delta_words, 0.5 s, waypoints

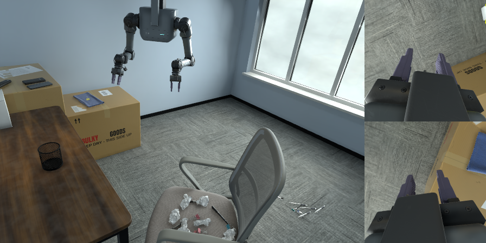R -529 743 2072, -14 94 -32, -92 0 40, 46. L -13 743 1975, 1 94 -35, -100 0 -3, 49. Base. Camera 1514, 3 46 89, 100 -6 0

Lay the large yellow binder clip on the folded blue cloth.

done
